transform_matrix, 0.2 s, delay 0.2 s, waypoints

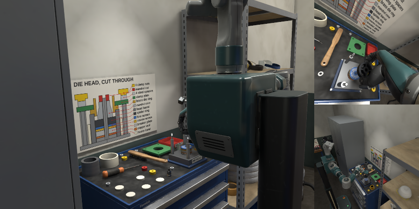R 461 -334 160, 0 0 -100, 96 -28 0, 49, tips 15 14 124, 24 77 125, 6 78 126, -10 42 56, -22 42 51. Base. Camera -296 634 496, 69 -70 -16, -72 -70 -4
matrix: 0.283 0.959 0.002 0.461 0.959 -0.283 0.001 -0.334 0.002 0.002 -1.000 0.160; gripper: 0.049; thumb: 0.015 0.014 0.124; index: 0.024 0.077 0.125; middle: 0.006 0.078 0.126; ring: -0.010 0.042 0.056; little: -0.022 0.042 0.051
base: 0.000 0.000 0.000

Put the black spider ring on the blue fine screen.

matrix: 0.284 0.959 0.002 0.464 0.959 -0.284 0.001 -0.333 0.002 0.002 -1.000 0.141; gripper: 0.034; thumb: 0.016 0.031 0.122; index: 0.023 0.068 0.124; middle: 0.006 0.069 0.124; ring: -0.011 0.042 0.056; little: -0.022 0.042 0.050
